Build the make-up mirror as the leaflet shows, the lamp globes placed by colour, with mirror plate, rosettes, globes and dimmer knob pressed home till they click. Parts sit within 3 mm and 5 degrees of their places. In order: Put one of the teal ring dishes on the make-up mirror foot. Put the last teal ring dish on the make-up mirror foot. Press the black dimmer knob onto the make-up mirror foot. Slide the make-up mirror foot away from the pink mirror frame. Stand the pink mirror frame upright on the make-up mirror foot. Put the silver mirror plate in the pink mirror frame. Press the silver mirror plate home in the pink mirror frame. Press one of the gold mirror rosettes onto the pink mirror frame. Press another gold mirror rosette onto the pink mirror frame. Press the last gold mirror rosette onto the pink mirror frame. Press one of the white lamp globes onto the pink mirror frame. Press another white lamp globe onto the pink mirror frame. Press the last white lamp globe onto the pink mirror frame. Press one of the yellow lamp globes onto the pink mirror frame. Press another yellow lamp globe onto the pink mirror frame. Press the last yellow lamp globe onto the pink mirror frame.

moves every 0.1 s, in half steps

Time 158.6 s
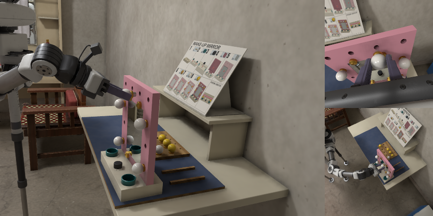C517 R476547445582542538542500409033e356561460

R502500503
R510500507
R517500510
R519498508
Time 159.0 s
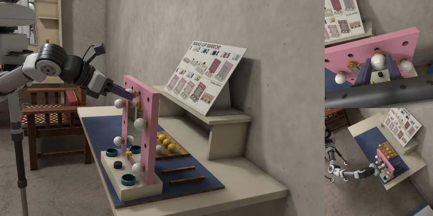C517 R479547447582543538542500409033e357561461

R516498508
R513500508
R513500508
R513500508
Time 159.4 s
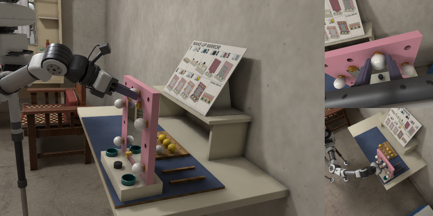C517 R482546448582543538542500409033e360560461

R512500506
R510500507
R509500506
hold
